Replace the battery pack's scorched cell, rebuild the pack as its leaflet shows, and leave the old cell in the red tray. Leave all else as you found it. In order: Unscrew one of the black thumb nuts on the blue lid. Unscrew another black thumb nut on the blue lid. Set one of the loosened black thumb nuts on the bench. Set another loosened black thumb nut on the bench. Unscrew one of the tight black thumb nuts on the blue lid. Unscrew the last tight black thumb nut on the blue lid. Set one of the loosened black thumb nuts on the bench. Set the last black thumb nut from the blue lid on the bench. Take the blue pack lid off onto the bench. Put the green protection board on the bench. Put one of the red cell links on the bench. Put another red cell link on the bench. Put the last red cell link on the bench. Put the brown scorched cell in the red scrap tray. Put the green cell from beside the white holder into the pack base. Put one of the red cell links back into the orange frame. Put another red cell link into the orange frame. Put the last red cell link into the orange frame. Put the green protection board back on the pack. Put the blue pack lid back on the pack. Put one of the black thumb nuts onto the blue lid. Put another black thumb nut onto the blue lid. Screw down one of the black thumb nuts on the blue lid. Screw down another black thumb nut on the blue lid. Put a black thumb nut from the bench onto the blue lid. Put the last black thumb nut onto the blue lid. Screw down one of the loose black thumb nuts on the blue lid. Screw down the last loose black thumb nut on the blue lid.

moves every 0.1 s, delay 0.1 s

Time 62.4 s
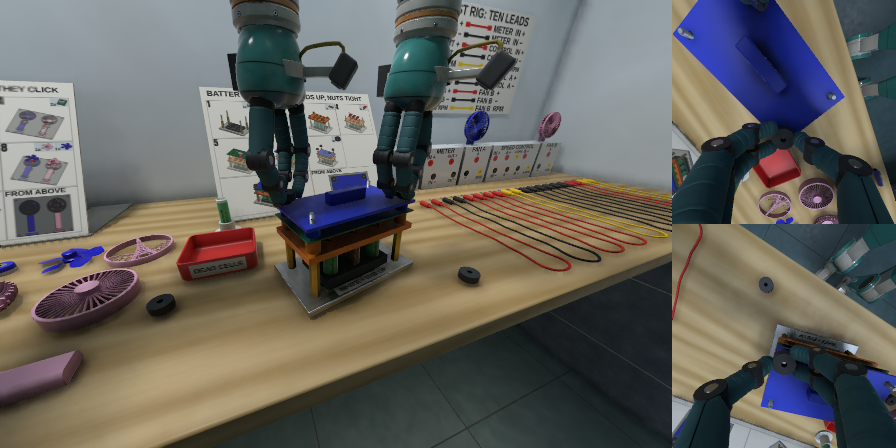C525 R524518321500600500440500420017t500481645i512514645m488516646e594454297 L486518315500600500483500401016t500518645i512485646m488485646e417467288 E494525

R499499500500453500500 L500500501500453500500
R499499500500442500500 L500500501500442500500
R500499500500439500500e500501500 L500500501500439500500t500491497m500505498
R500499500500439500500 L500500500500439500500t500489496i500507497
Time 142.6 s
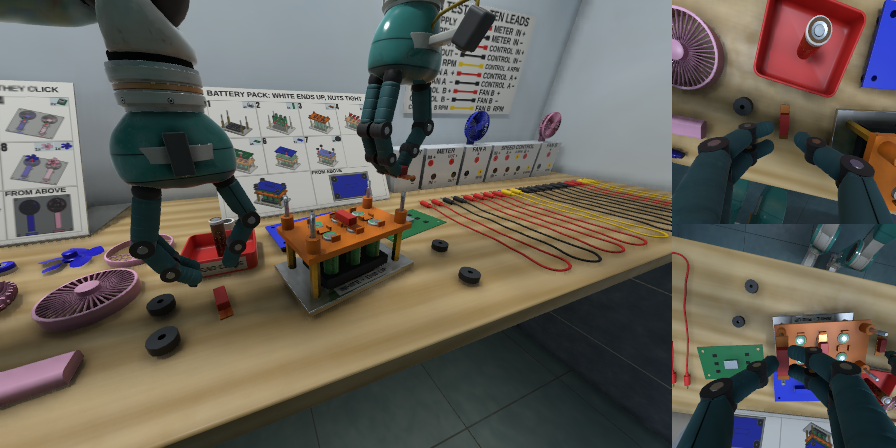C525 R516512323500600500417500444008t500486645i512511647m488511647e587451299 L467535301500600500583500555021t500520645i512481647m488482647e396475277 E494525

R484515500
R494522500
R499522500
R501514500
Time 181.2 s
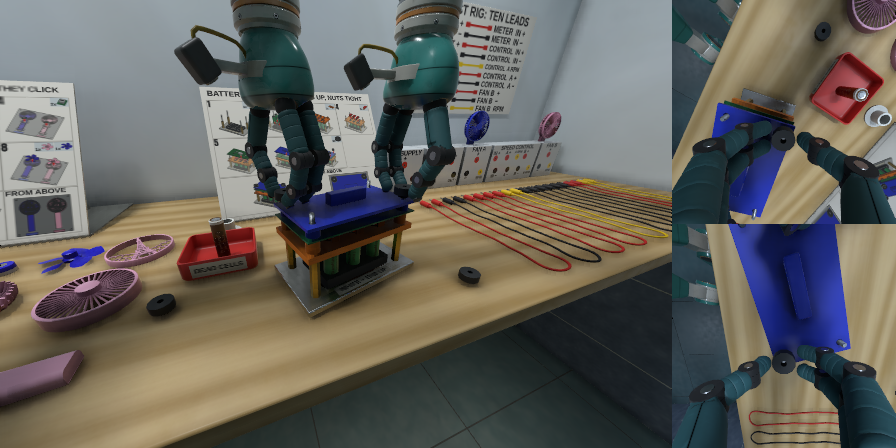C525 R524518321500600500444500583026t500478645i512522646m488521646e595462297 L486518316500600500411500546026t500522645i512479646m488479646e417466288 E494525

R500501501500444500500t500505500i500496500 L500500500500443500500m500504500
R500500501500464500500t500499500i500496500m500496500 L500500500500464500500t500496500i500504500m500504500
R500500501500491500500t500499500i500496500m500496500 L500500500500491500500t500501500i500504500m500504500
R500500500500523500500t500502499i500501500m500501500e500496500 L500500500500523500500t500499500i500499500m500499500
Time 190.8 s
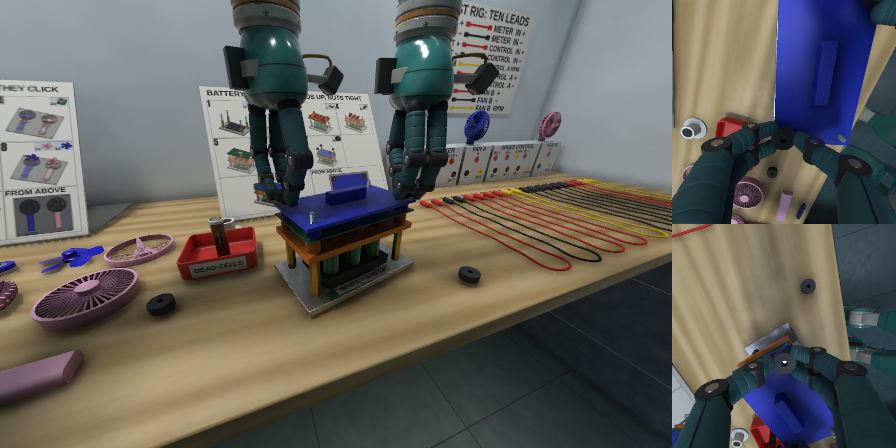C525 R523518321500600500488500401016t500482645i512515646m488514646e595458297 L486518315500600500537500407015t500518645i512486646m488485646e417466288 E494525

R501499498499561500500 L499500501500561500500
R501499498500561500500e501495499 L500500501500560500500
R501499498500561500500 L500500500500561500500
R500499498499561500500 L500500500500561500500
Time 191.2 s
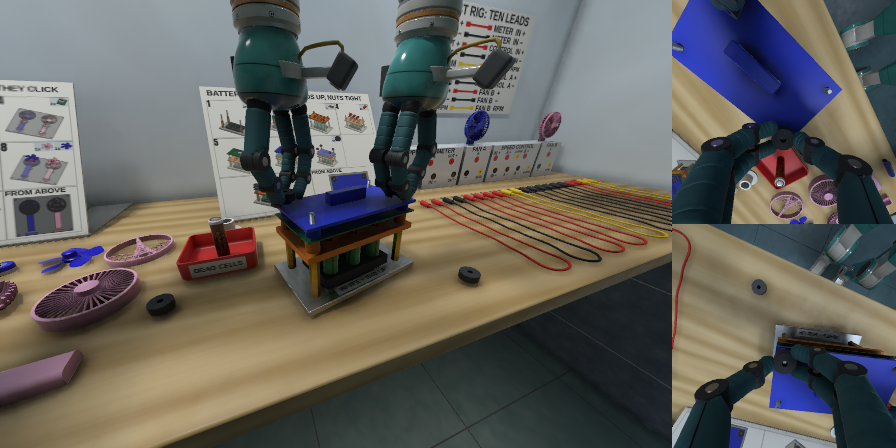C525 R524518321500600501415500448015t500482645i512515646m488515646e595457297 L486518315500600500450500413015t500518645i512485646m488485646e417466288 E494525

R500500498499556500500t500508497i500495498m500495498 L501500500500557500500t500491497i500505498m500505498
R500500498500535500500t500503499i500498499m500498499 L501500500500536500500t500497499i500502499m500502499
R500500498500513500500t500499500i500501500m500501500 L501500500500514500500t500501500i500499500m500499500
Rt500498500i500502500m500502500 Lt500502500i500498500m500498500
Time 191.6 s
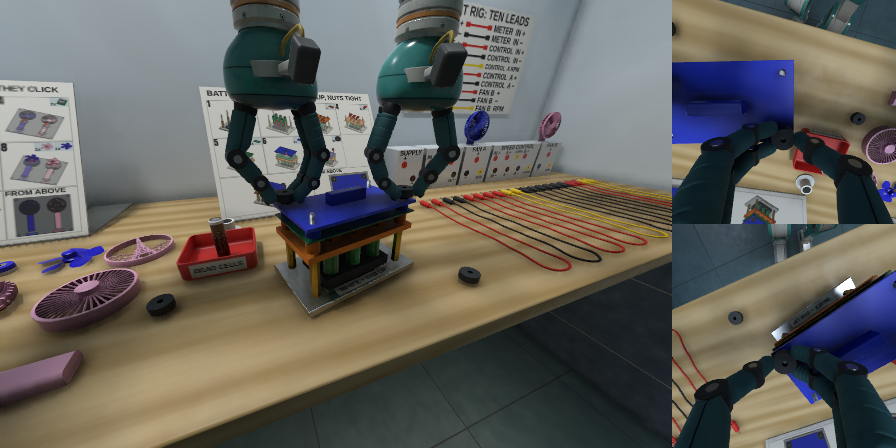C525 R524518321500600500400500499017t500481645i512516646m488515646e595457297 L486518315500600500412500452017t500519646i512485646m488485646e417466288 E494525

Rt500497500i500503500m500503500 Lt500503500i500497500m500496500
Rt500497500i500503500m500503500 Lt500503500i500496500m500496500
Rm500503500 L500500500t500503500
R500500500t500499500 Lt500501500i500497500m500498500
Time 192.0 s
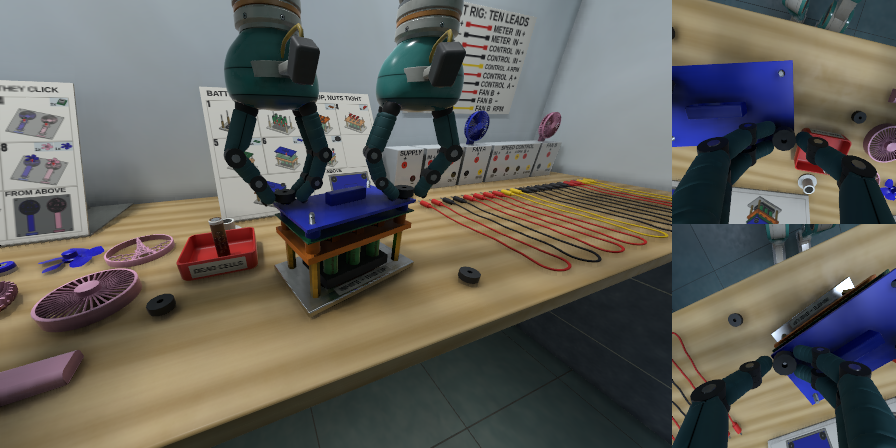C525 R524518320500600500400500499024t500478645i512519646m488519646e595457297 L486518315500600500412500452024t500522646i512481646m488481646e417466288 E494525

R500500500500496500500i500501500 L500500500500495500500m500498501
R500500500500475500500i500502500m500502500 L500500500500475500500i500498501
R500500500500453500500e500499500 L500500500500453500500
R501499500500442500500t500499500i500502500 L500500500500441500500m500499500
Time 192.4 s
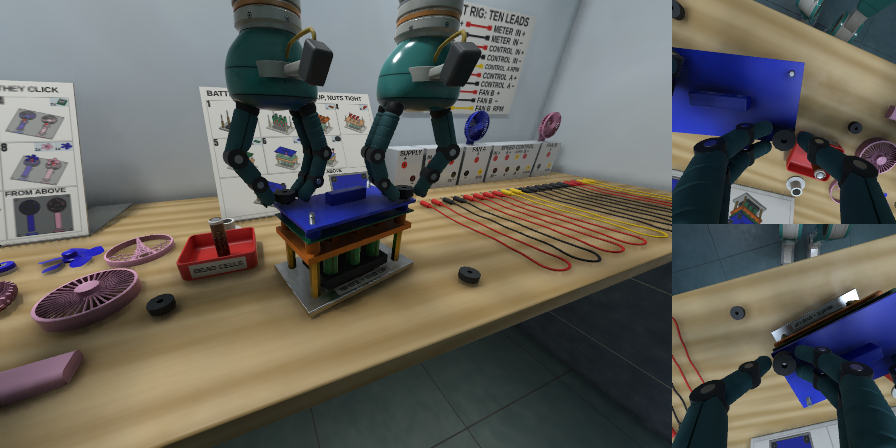C525 R524519320500600500407500464026t500478645i512521646m488521646e595457297 L486518315500600500434500425027t500523646i512479647m488479647e417466288 E494525

R501499500500440500500 L500500500500439500500i500499500e500497500
R500500500500439500500 L500500500500439500500
R500500500500440500500m500501500 L500499501501440500500
R500501501500440500500 L499500500500440500500
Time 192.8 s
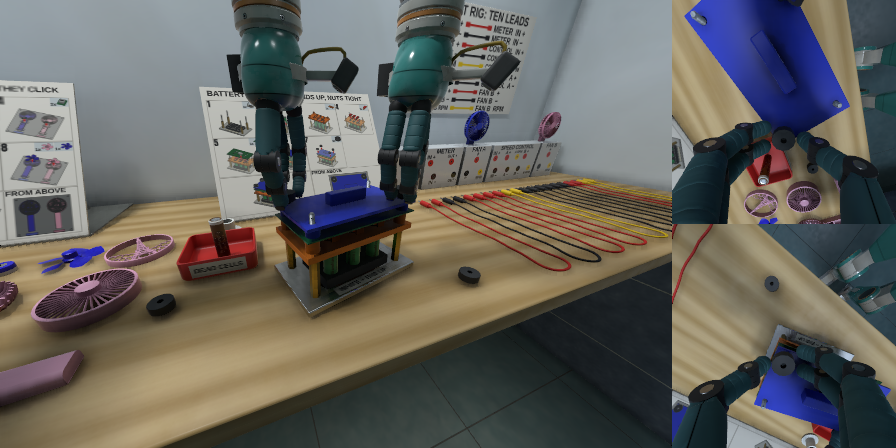C525 R524518320500600500469500405027t500477645i512522646m488521646e595458297 L486518316500600500518500402027t500523646i512478647m488478647e417465288 E494525

R499501501500439500500 L499500500500439500500
R499500501500439500500e499499500 L500500501500439500500
R500499500500440500500 L500500501500440500500
R500499500500440500500 L500500500500440500500
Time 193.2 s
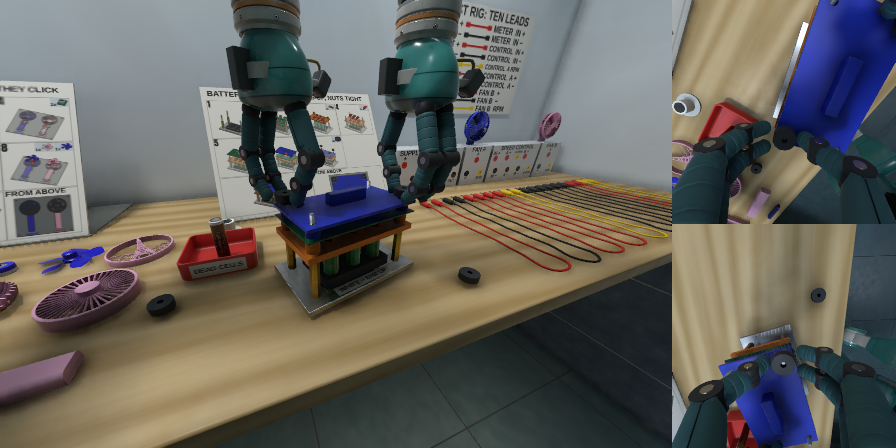C525 R524519320500600500556500417028t500477645i512522646m488522646e595459297 L486519316500600500589500453027t500523646i512478647m488478647e417466288 E494525

R500501500500440500500 L500501500500440500500
R500500500500439501500 L500500500500439500500
R500500500500439501500 L500500500500439500500
R500500500500439500500 L500500499500440501500
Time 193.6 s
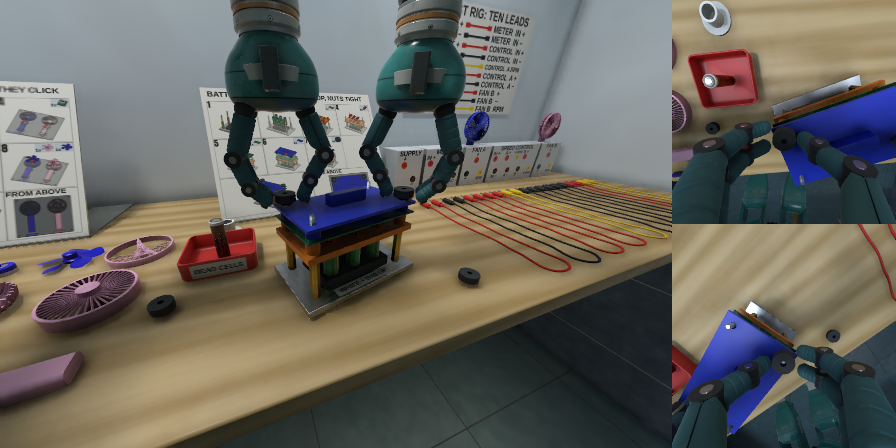C525 R524519320500600500600500491028t500477645i512522646m488522646e595461297 L486519316500600500592500540027t500523646i512478647m488478647e417466288 E494525

R500500500500439500500e501498500 L499500499500440501500
R500500500500440500500 L500500500500440500500
R500500500501440500500 L500500501501439500500
R500500500500440500500 L500499501500439500500
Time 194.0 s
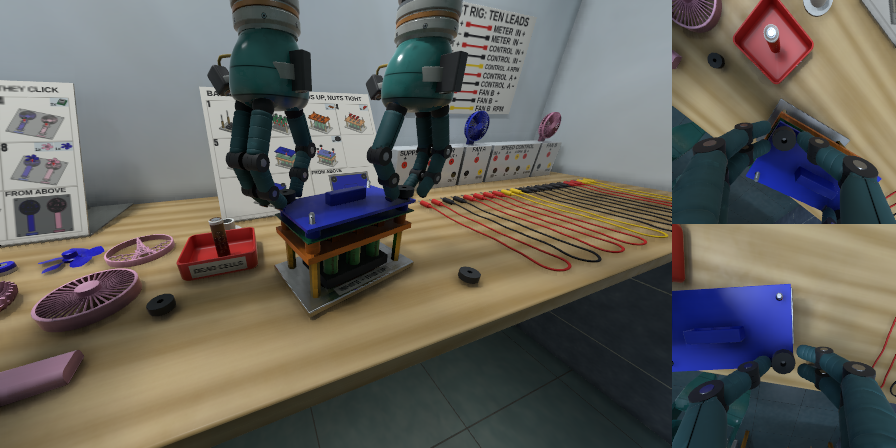C525 R524518320500600500569500572028t500477645i512522646m488522646e595461297 L486518316500600500526500597027t500523646i512478647m488478647e417466288 E494525

R500500500500439500500 L500499500500439500500e500497500
R499500500500439500500 L500500500500439500500
R500500500500439500500 L500500500500439500500
R501500501500439500500 L500501500500440500500
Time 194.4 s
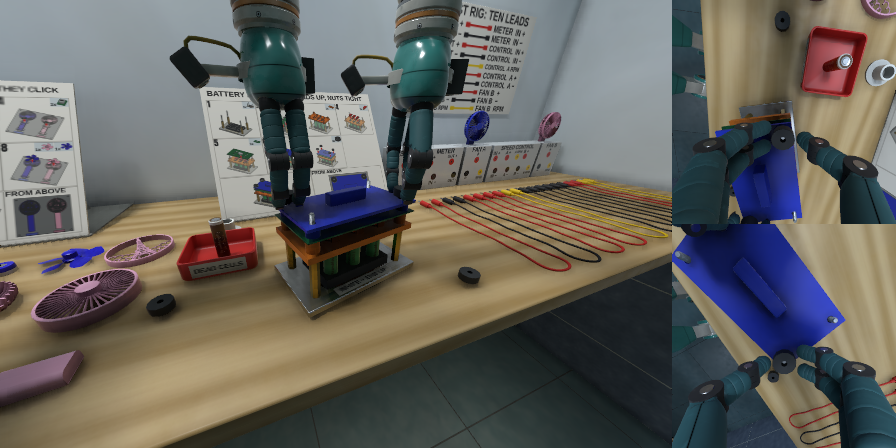C525 R524519320500600500486500599028t500477645i512522646m488522646e595462297 L486518316500600500440500580027t500523646i512478647m488478647e417466288 E494525

R501500501500439500500t500503500i500497500m500497500e501499500 L500500499500439500500t500495500i500504500m500504500
R500500500500439500500t500504500i500496500m500496500 L500500499500439500500i500505500m500505500
R499500500500443500500t500504500i500496500m500496500 L500500500500443500500t500495500i500505500m500505500
R500500500500464500500t500504500i500496500m500496500 L500499501500464500500t500499500i500505500m500505500
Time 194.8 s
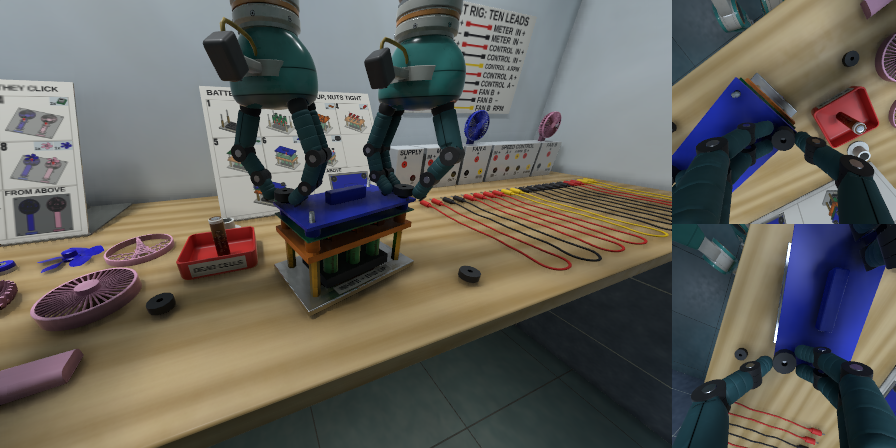C525 R524518321500600500415500552022t500480645i512519646m488519646e595462297 L486518316500600500400500506020t500519646i512482647m488482647e417466288 E494525

R500500500500491500500t500499500i500496500m500496500 L500500500500491500500t500497499i500501500m500501500
R500500500500523500500t500499500i500496500m500496500 L500500500500523500500t500492497i500504498m500503498
R499500500500547500500t500504498i500498499m500498499 L500500500500547500500t500488495i500507497m500506497
R500500500500559500500t500510497i500496498m500495498e499497500 L500500500500558500500t500487495i500508497m500507497
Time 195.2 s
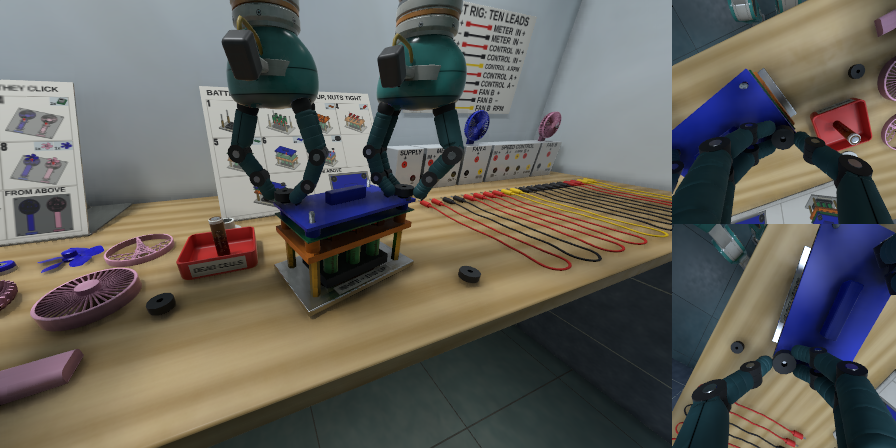C525 R524518321500600500430500571019t500480645i512515646m488516646e595462297 L486518316500600500404500529016t500517645i512483646m488484646e417466288 E494525

R500500500500560500500t500513496i500494497m500493497 L501500500500560500500i500508497
R500500500500560500500 L501500500500561500500m500507498
R500500500500560500500i500493498m500493498 L501500499500561500500
R500500500500561500500e501497499 L500500499500561500500
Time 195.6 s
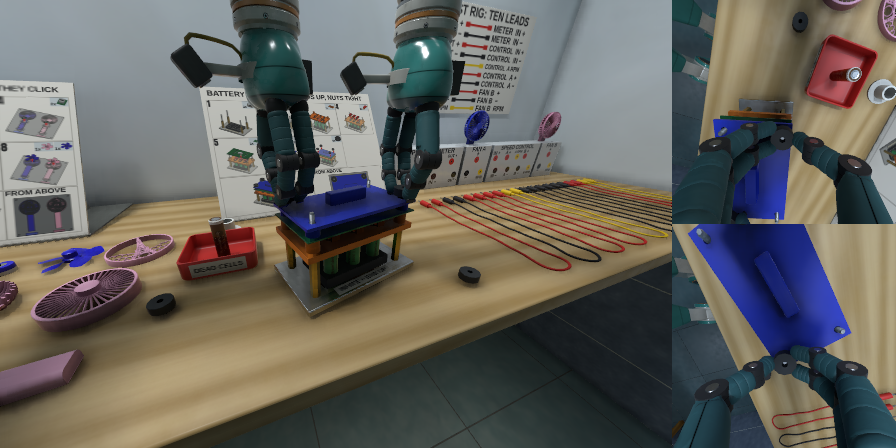C525 R524518320500600500512500599016t500482645i512515646m488515646e595462297 L486518316500600500463500593015t500517645i512484646m488485646e417466288 E494525

R500500500500557500500 L500500498500556500500
R501500499500537500500i500492497 L500500498500536500500
L499500499500514501500
R501500499500502500500
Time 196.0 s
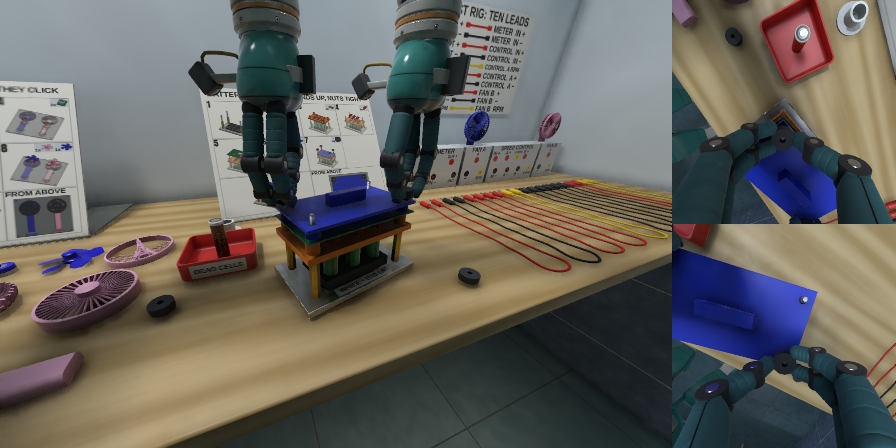C525 R524519320500600500561500579015t500482645i512515646m488515646e595461297 L486519316500600500517500599015t500517645i512484646m488485646e417466288 E494525

hold
R501500500500504500500 L499500499499503500500
R501500500500524500500 L499500499499524500500
R501500500500547500500 L499500499500547500500
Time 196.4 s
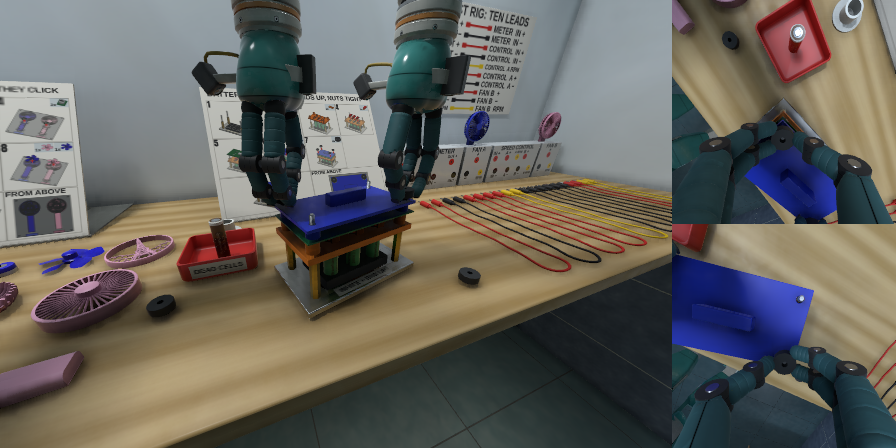C525 R524519320500600500573500569015t500482645i512514646m488515646e595461297 L486519316500600500532500595015t500517645i512484646m488485646e417466288 E494525

R501500500500558500500 L499500499500558500500
R501499500500560500500e500495500 L499500499500560500500
R501499500500561499500 L499500500500560500500
R501500500499561499500 L499500500500560500500
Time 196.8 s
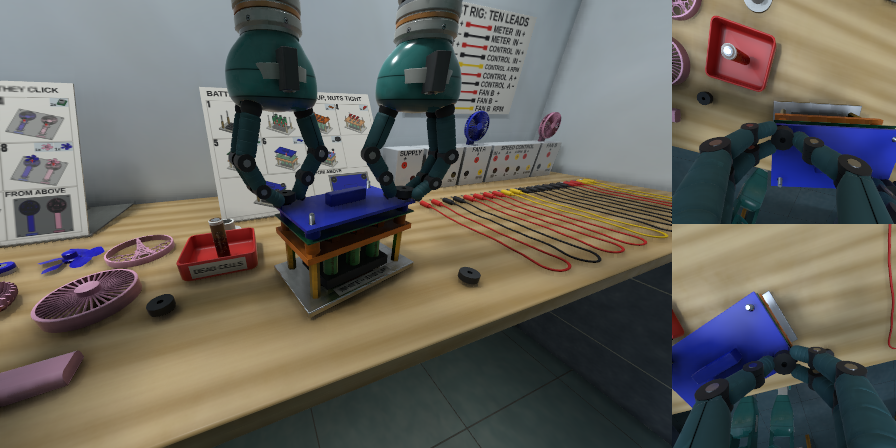C525 R523519321500600500599500489015t500482645i512514646m488514646e595460297 L486519316500600500593500537015t500517645i512484646m488485646e417466288 E494525

R501499500500561500500 L499500500500561501500
R501499499500561500500 L499500500500561501500
R501499499500561500500 L499499500500561500500
R500500499500560500500e500495500 L499499500500560500500
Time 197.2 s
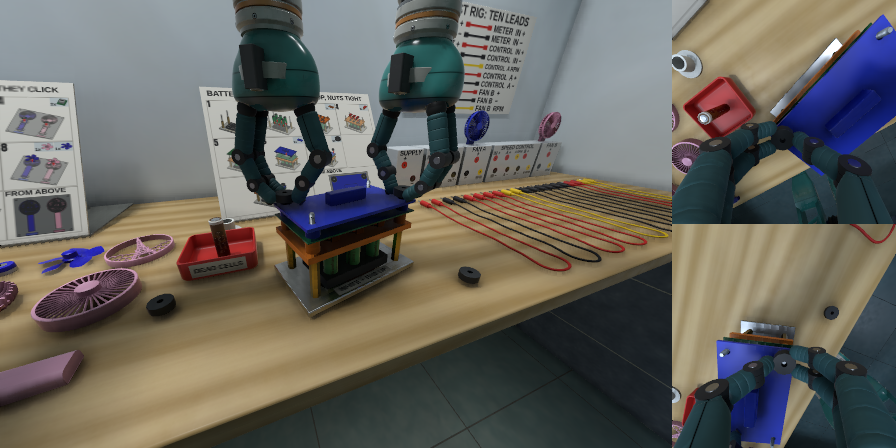C525 R524519321500600500553500415015t500482645i512514646m488514646e595460297 L486519315500600500587500450015t500517645i512484646m488485646e417466288 E494525

R500500499500561500500 L499500501500561500500
R501499500499561500500 L499500501500561500500
R500499500499561500500 L499500501500561499500e498496499
R500500500500561500500 L499500501500560499500
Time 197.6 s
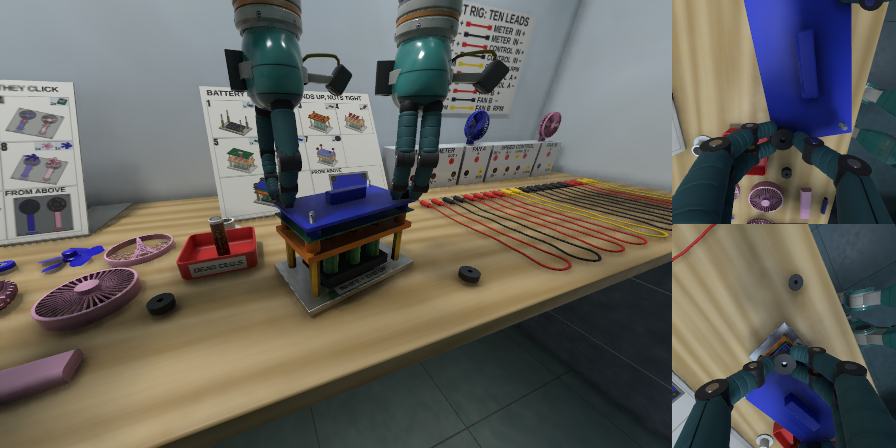C525 R524518321500600500466500406015t500482645i512514646m488515646e595458297 L486518315500600500515500401015t500517645i512484646m488485646e417465288 E494525

R500500500500561500500 L499499501500560500500
R500499500500560500500 L500499501500561500500
R500499500500561500500e499495500 L500499501500561500500
R500499500500557500500t500509497i500495499m500495499 L500499501500556500500t500491497i500505499m500505499
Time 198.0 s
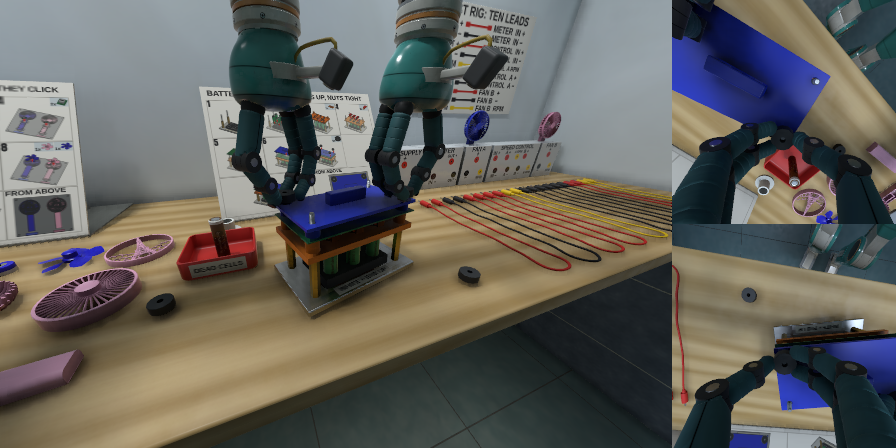C525 R524519321500600500405500468015t500482645i512514646m488515646e595457297 L486519315500600500432499427015t500517645i512484646m488485646e417465288 E494525

R500499500500536500500t500503499i500498499m500498499 L501499501500536500500t500497499i500502499m500502499
Rt500499500i500501500m500501500 L501499501500513500500t500501500i500499500m500499500
R500499500500502500500t500498500i500502500m500502500 Lt500502500i500498500m500498500
Rt500497500i500503500m500503500 Lt500503500i500497500m500496500
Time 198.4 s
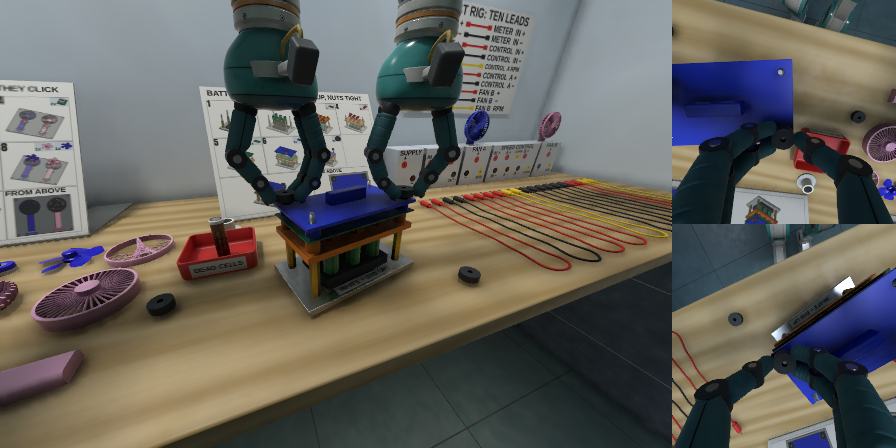C525 R524518321500600500400500500019t500480645i512516646m488516646e595457297 L486518316499600500412499452019t500519646i512483646m488484646e417465288 E494525

Rt500497500i500503500m500503500 Li500496500m500496500
Lt500502500i500498500
Ri500502500m500503500 Lm500498500
Ri500502500 Li500499500m500498500
Ri500502500m500502500 Li500498500
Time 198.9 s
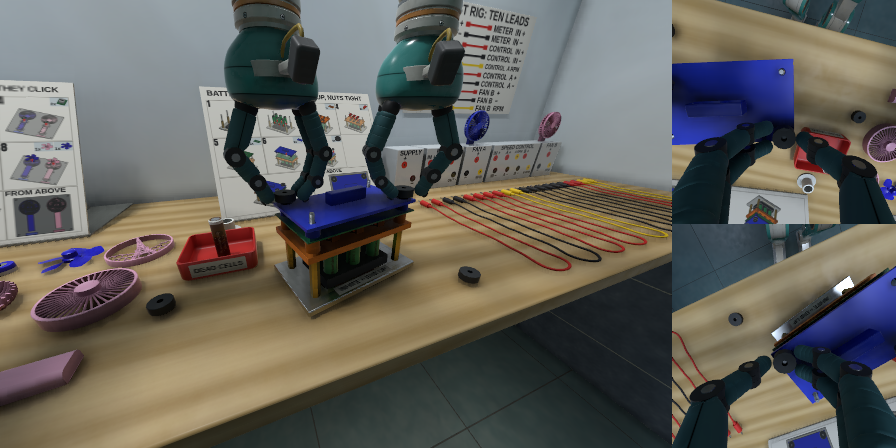C525 R524518321500600500400500500025t500478645i512520646m488520646e595457297 L486518316500600500412500452025t500522646i512480646m488480646e417465288 E494525

R500500500500496500500i500502500m500502500 L500500500500496500500t500501500
R500500500500475500500 L500500500500476500500
R500501500500453500500 L500500500500453500500
R500501500500441500500 L500500500500441500500m500499501
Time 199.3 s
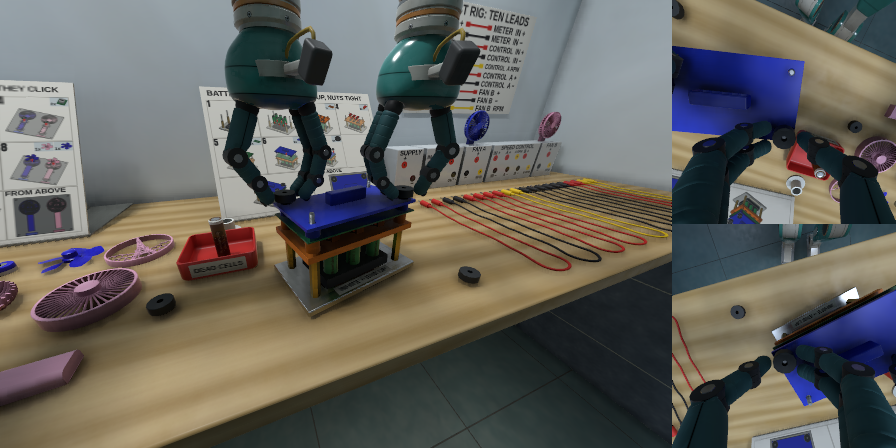C525 R524518321500600500407500465027t500478645i512521646m488522646e595457297 L486518316500600500435499424027t500523646i512478646m488479646e417465288 E494525

R500500500500440500500 L500500500501440500500
R500500500500439500500t500499500e500499500 L500501500501439500500m500499500
R500500500500439500500 L500501500500439500500
R500500501500439500500 L500500500500439500500
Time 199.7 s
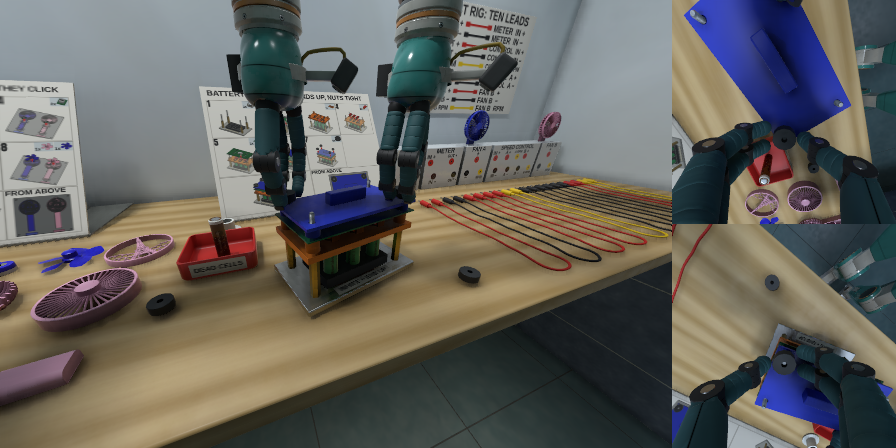C525 R524518321500600500469500405028t500477645i512521646m488522646e595458297 L486519316500600500518500402028t500523646i512478646m488478647e417465288 E494525

R500500501500439500500 L500500500500440500500
R500500500500440500500 L500500500501440500500
R500500499500440500500 L501499500501440500500
R500500499500440500500e500499500 L501499500500440500500
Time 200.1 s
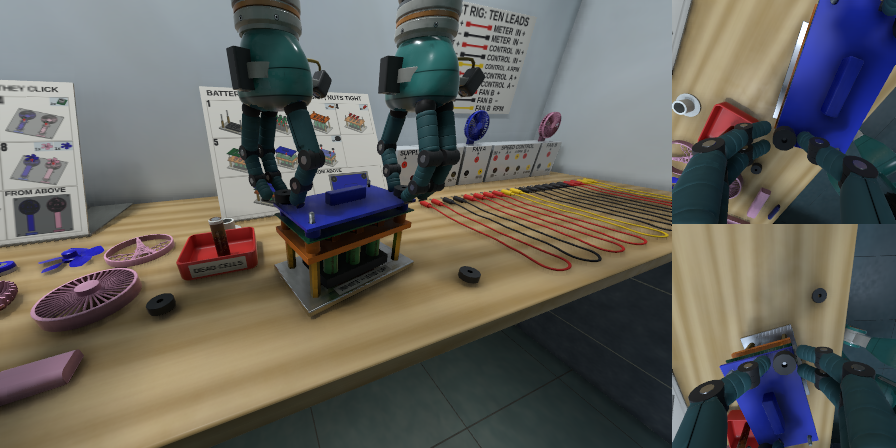C525 R524518321500600500556500417028t500477645i512521646m488522646e595460297 L486518316500600500588501453028t500523646i512478646m488478646e417466288 E494525

R500500500500440500500 L500500500500440500500
R500500501500440500500 L499501500500440500500e499497499
R499500500500439500500 L499501500500439500500
R499500500500439500500 L500499500500439500500
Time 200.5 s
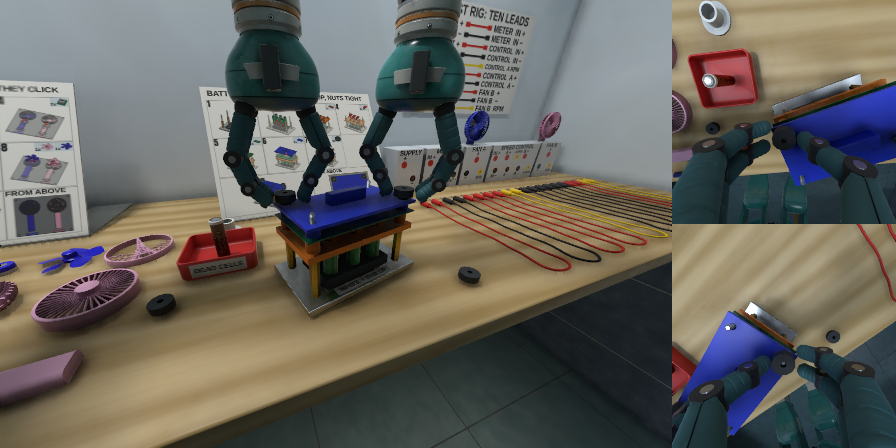C525 R524519321500600500600500491028t500477645i512521646m488522646e594460297 L486519316500600500592500539028t500523646i512478646m488478646e417465288 E494525

R500501499500439500500 L500500500500439500500
R500499500500440501500 L500500500500440500500
R500499500500439501500 L500500500500439500500
R500499501500440500500 L500500500500440500500
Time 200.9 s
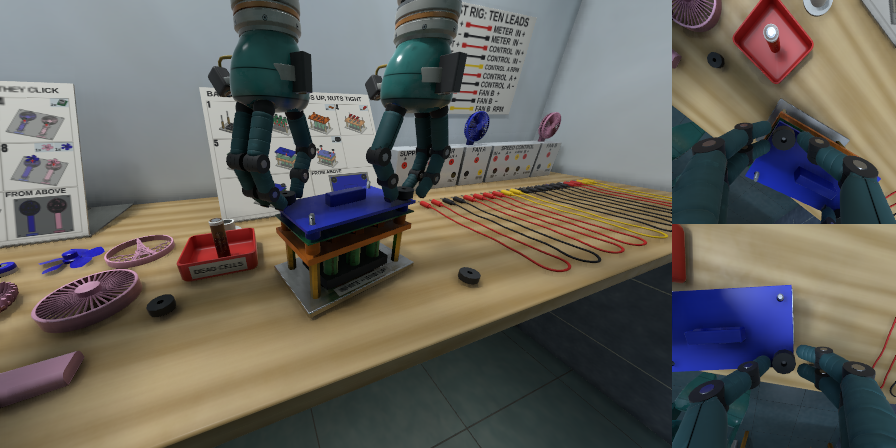C525 R524519321500600500569500573028t500477645i512521646m488522646e595461297 L486519316500600500526500597028t500523646i512478646m488478646e417466288 E494525

R500500500500439500500e500498500 L500500500500439500500
R501500500500440500500 L500500500500440500500
R501500500500439500500 L499500500500439500500
R500500500500439500500 L500500500500439500500
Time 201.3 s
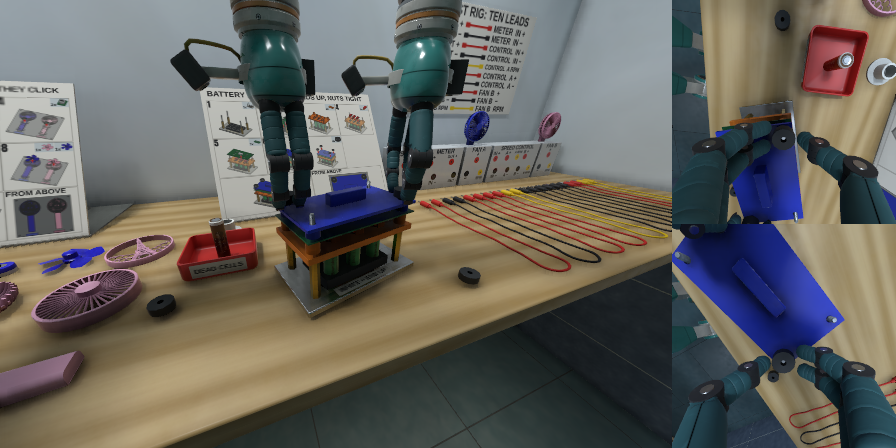C525 R524518321500600500486500599028t500477645i512521646m488522646e595461297 L486519316500600500441500580028t500523646i512478646m488478646e416466288 E494525

R500500500500439500500t500504500i500497500m500496500 L500500500500439501500t500495499i500503500m500504500
R501500500500439500500t500505500i500496500m500495500 L500500500500439500500t500494499i500504500
R501501500500444500500t500505500i500496500 L500500500500443500500t500495500m500504501
R500500500500465500500t500505500i500496500m500495500 L500500500500465500500t500501500i500504500m500504500
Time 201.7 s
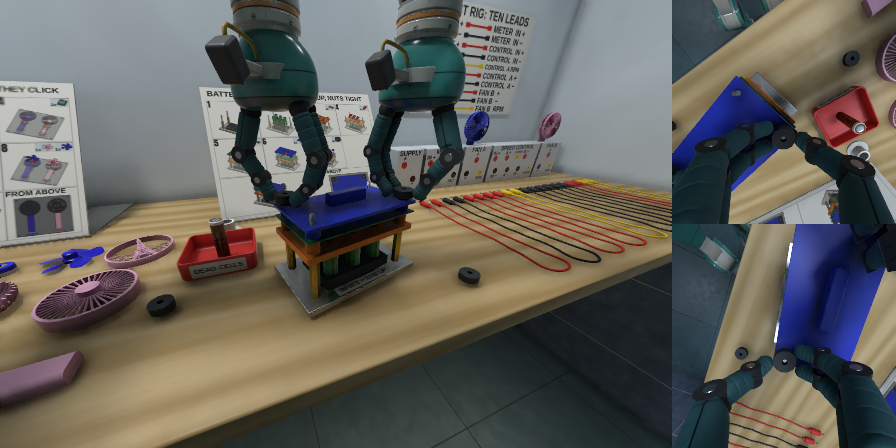C525 R524519321500600500415500552021t500481646i512518646m488518646e595463297 L486519316500600500400500505021t500519645i512481646m488481647e417467288 E494525

R500500500500491500500t500501500i500496500m500496500 L500500500500491500500t500501500i500504500m500505500
R500500500500521500500t500503499i500499500m500499500e501496500 L500501499500521500500
R500500500500544500500t500507497i500496498m500496498 L500501499500544500500t500495499i500501500m500502499e499497500
R500500500500555500500t500512495i500493497m500493497 L500500500500555500500t500491497i500504498m500504498
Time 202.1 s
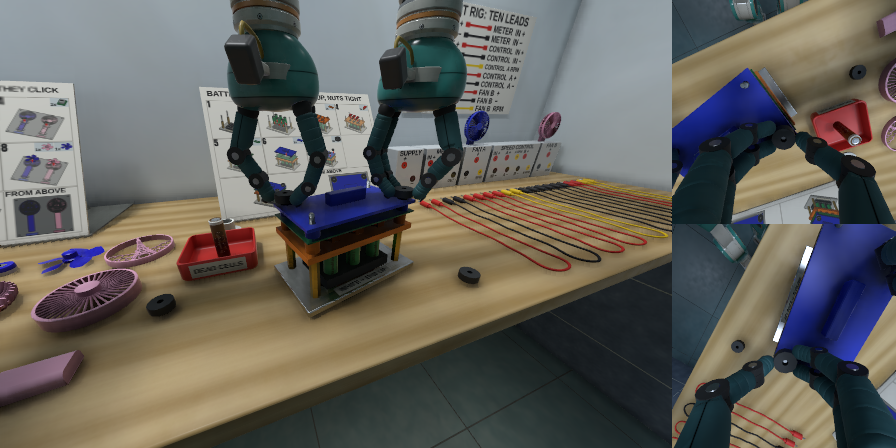C525 R524518321500600500428500569018t500482645i512517646m488516647e595461297 L486519316500600500404500526018t500520646i512483647m488485647e416466288 E494525

R500500500500558500500t500508497i500495498m500495498 L500499500500558500500t500487496i500507497m500507497
R500499500500558500500t500509497 L500500500500558500500m500508497
R500499501500557500500t500510496i500494498m500495498 L500499500500557500500t500489496i500507498m500509497
R500499501500557500500t500511496i500493498m500494498 L500499500500557500500
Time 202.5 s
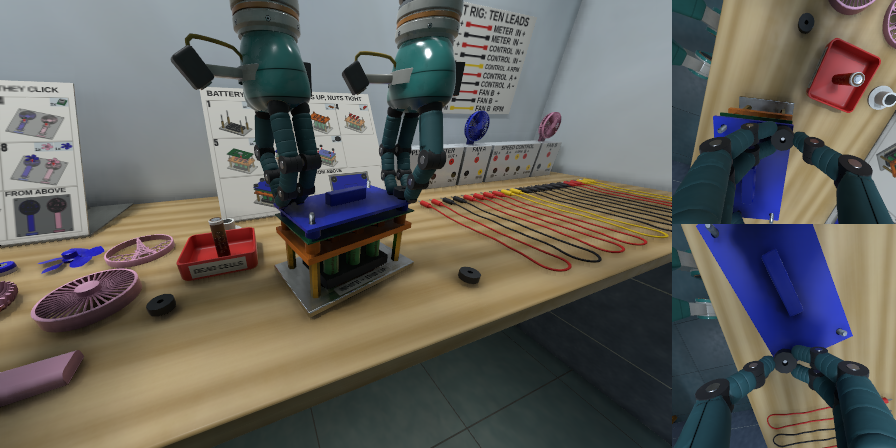C525 R524519320500600499504501600016t500483645i512516646m488515646e595462297 L486519316500600500456500590015t500517645i512485646m488485646e416466288 E494525

R500499501501558500500 L500499499500557500500
R500500501501558500500e500495500 L500499499500558500500
R500500501500557500500 L499499499500557501500
R500499501500557500500 L499499500500557501500
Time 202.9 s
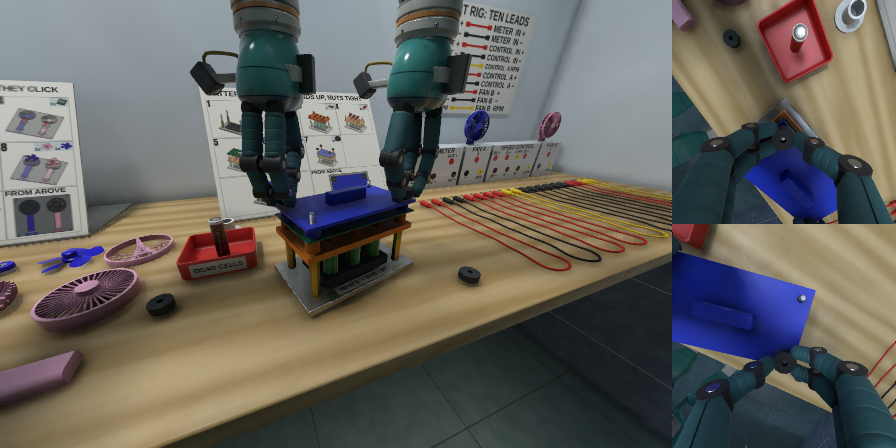C525 R524518320500600500577500564015t500483645i512516646m488514646e595460297 L486519316500600500538500593015t500518645i512485646m488486646e417466288 E494525

R500499501500554499500 L499499500500554500500
R500499501500534499500 L499499500500534500500
R501499501500513500500
hold
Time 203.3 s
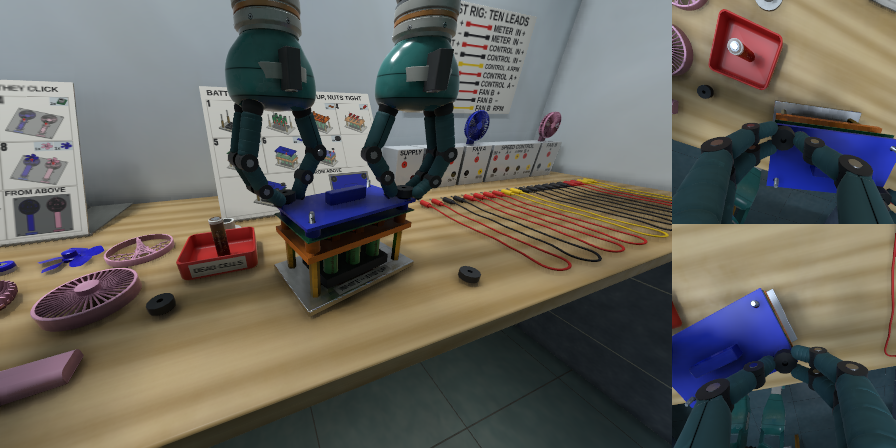C525 R523518320500600500599500517015t500483645i512516646m488515646e595460297 L486519316500600500579500562015t500518645i512485646m488486646e417466288 E494525

hold
R501500501500515500500t500515493i500491496m500492497 L498499500500515500500t500484494i500509497m500511496
R501500501500530500500t500516493i500490496m500491497 L499499500500530500500t500483493i500510496m500512495
R501500501500536499500t500517493i500489496m500490497 L499499500500536500500
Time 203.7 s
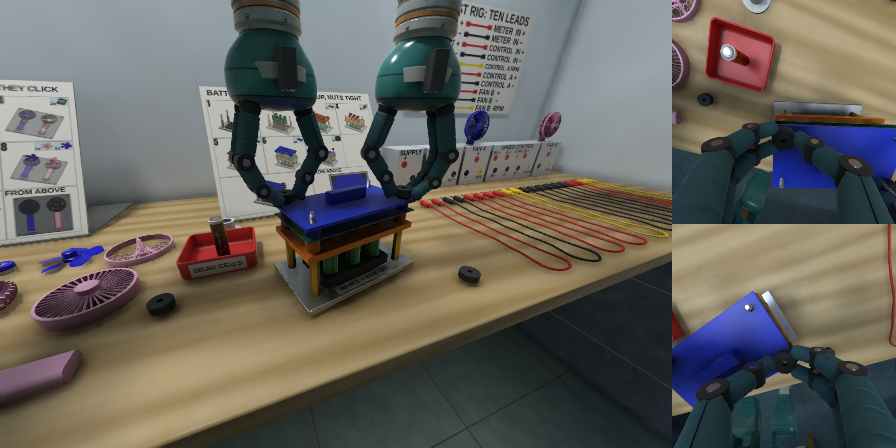C525 R523519320499600500600501495015t500483645i512515646m488514646e595460297 L486519316500600500590500543014t500518645i512486646m488486646e417466288 E494525

R502499500500537499500 L499499500500537500500
R502499500500538500500e501495499 L499499500500537500500
R502499500500538500500 L499499500500537500500
R502499499500537499500 L499499500500537500500
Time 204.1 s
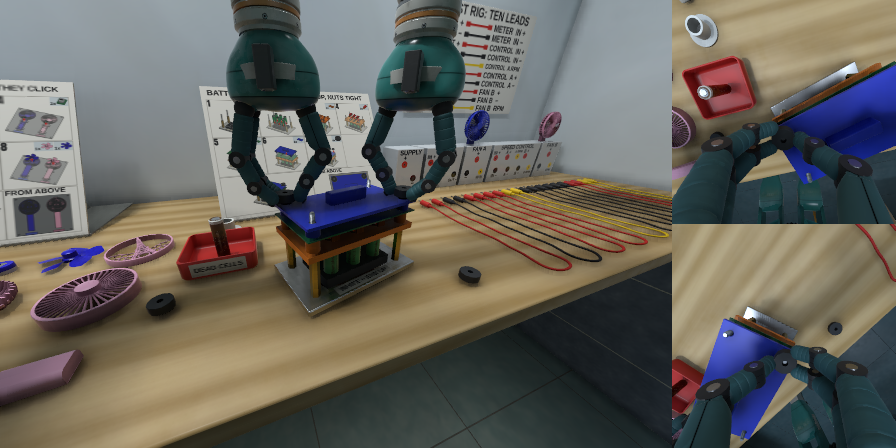C525 R523519320500600500583500443015t500483645i512515646m488514646e595459297 L486519316500600500599500490014t500518645i512486646m488486646e417466288 E494525

R501499499500537499500 L499499500500537500500
R501499499500537500500 L499499500501537501500
R501499499500537500500 L499499500501537501500
R501500498499537500500t500516493 L500499501500537500500t500484493i500509497
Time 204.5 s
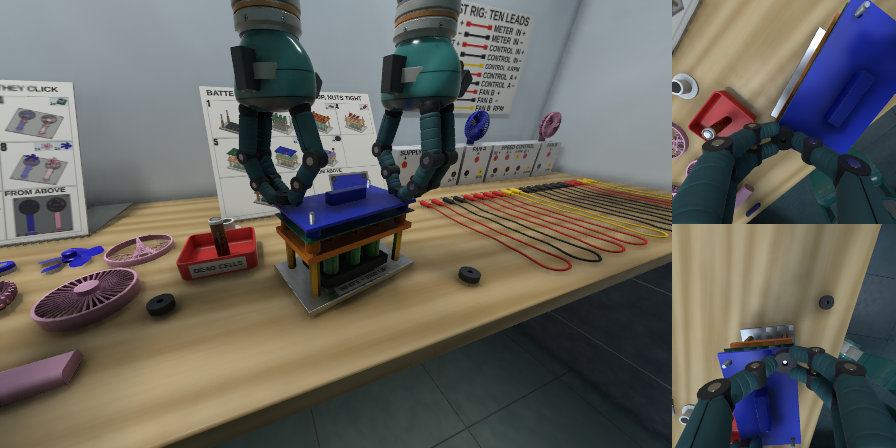C525 R523518321500600500541500409012t500484645i512513645m488513646e595459297 L486519315500600500579500439011t500516645i512487645m488488645e417466288 E494525

R501500498499537500500 L500499501500536500500
R501500499500537500500 L500499501500537500500
R501500499500537500500i500490496m500491496e499496500 L500499501500537500500m500511496
R501500499499537500500 L500499501500537500500
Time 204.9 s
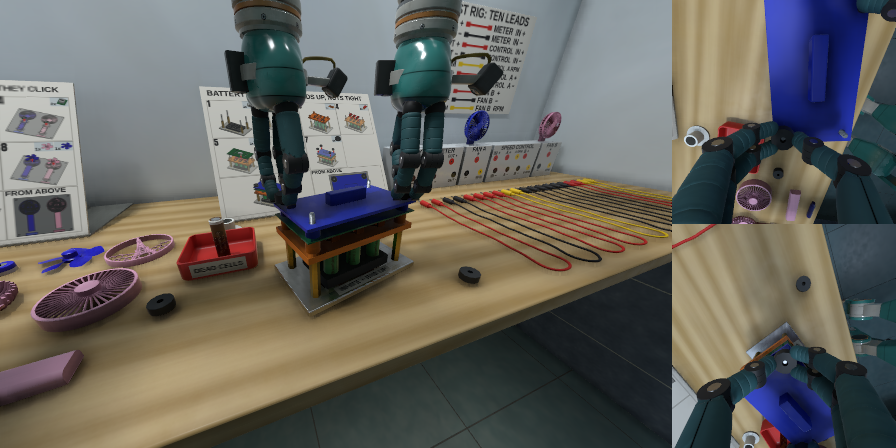C525 R523518321500600500487500401014t500484645i512515646m488514646e595459297 L486519315500600500536500407013t500517645i512486646m488486646e417466288 E494525

R501501499499537500500 L500499501500537500500
R501501498500537500500 L500499501500537500500
R501500499500537500500 L500499501500537499500
R500500499499537500500 L501499501500537499500
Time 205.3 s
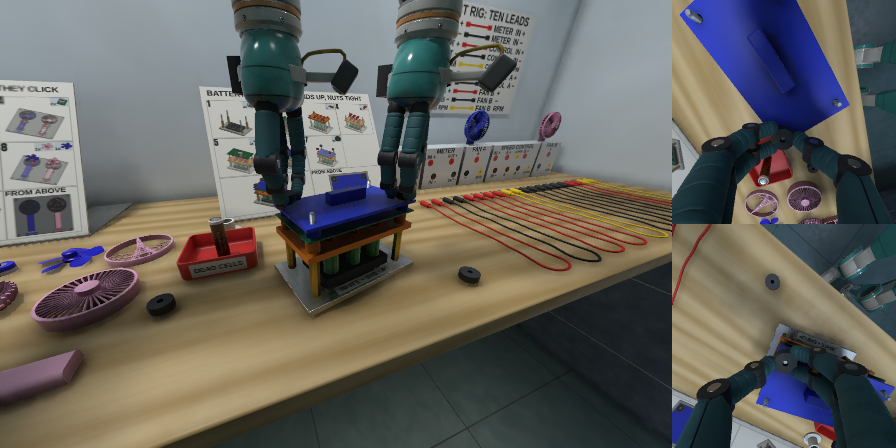C525 R524519321499600500437500422014t500484645i512515646m488514646e595458297 L486519315500600500482499402014t500517645i512486646m488486646e417466288 E494525

R500500499499538500500 L501499502500538500500
R500500499500537500500 L501499501501537500500
R500500499500536500500e501495499 L501499501501536500500
R500500499500527500500 L501499501500527500500
